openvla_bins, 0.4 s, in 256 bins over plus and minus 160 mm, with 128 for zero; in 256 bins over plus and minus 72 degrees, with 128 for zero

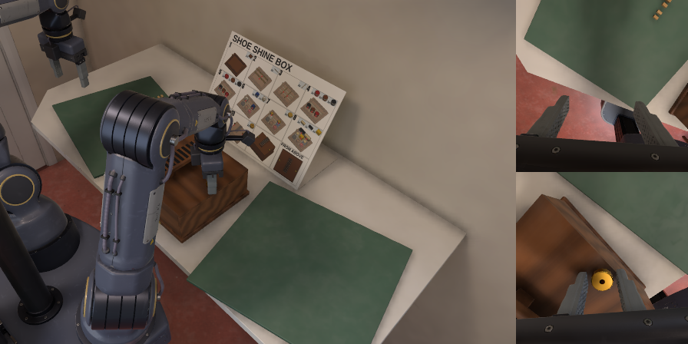R -115 26 1103, -6 70 71, 17 70 -69, 35. L -503 -255 1210, -6 70 71, 89 35 -28, 80. Base. Camera 1825, 5 -70 -71

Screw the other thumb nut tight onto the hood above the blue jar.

129 128 128 133 67 66 82 128 128 128 128 128 128 186 128 128 128
